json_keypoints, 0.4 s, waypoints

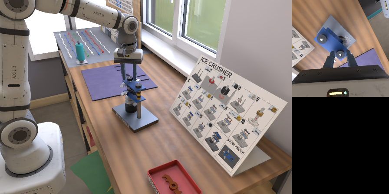R 497 128 197, 1 0 -100, -88 47 0, 35. Camera 266 -694 643, 29 79 -54, 94 -35 0
{"arm": {"points": [496.7, 127.9, 316.6, 521.8, 115.2, 196.7, 473.1, 141.0, 196.5]}}

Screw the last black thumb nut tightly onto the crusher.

{"arm": {"points": [496.1, 127.7, 317.1, 522.5, 138.7, 197.4, 471.8, 117.2, 196.9]}}
